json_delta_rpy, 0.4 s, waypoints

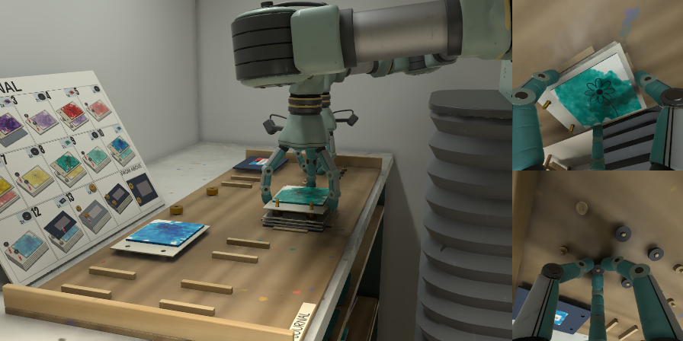R 473 -334 23, 0 0 -100, -1 100 0, 14, tips 0 -15 146, 13 7 146, -14 8 145. L 426 -12 50, 0 0 -100, 1 -100 0, 115, tips 0 64 148, 58 -33 147, -58 -33 147. Base. Camera 201 937 325, 31 -92 -23, -95 -32 0

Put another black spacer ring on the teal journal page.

{"right": {"position": {"x": 0.1, "y": 0.1, "z": 0.2}, "rotation": {"roll": 0.0, "pitch": 0.1, "yaw": 0.0}, "grip": 0.00, "thumb": {"thumb_x": 0.0, "thumb_y": 3.9, "thumb_z": -1.6}, "index": {"index_x": -5.8, "index_y": -3.1, "index_z": -2.6}, "middle": {"middle_x": 5.8, "middle_y": -3.2, "middle_z": -2.6}}, "left": {"position": {"x": 1.0, "y": 0.1, "z": -10.3}, "grip": 0.71, "thumb": {"thumb_x": 0.0, "thumb_y": -3.0, "thumb_z": 0.5}, "index": {"index_x": -17.9, "index_y": 3.5, "index_z": 1.0}, "middle": {"middle_x": 18.1, "middle_y": 4.1, "middle_z": 1.0}}, "base": {"forward": 0.2, "left": 0.0, "turn_left": 0.0}}
